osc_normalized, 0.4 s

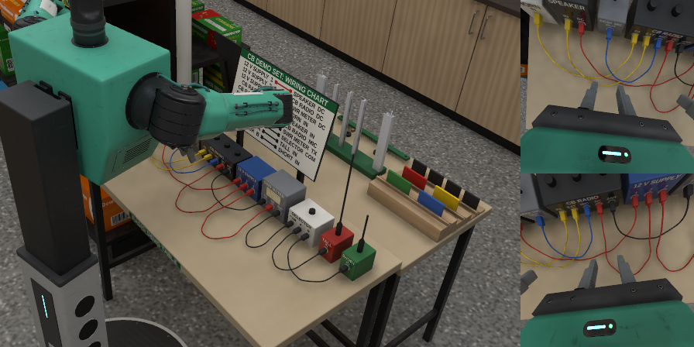R 455 81 151, 34 -7 -94, -20 -98 0, 38. L 490 254 151, 34 -8 -94, -22 -98 0, 36. Base. Camera -738 -1046 1335, 65 46 -60, 61 -79 7

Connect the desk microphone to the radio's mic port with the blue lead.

[-0.197, -0.022, 0.061, 0.000, 0.000, 0.000, 0.31, -0.189, 0.019, 0.063, -0.003, -0.004, 0.001, 0.27, 0.000, 0.000, 0.000]
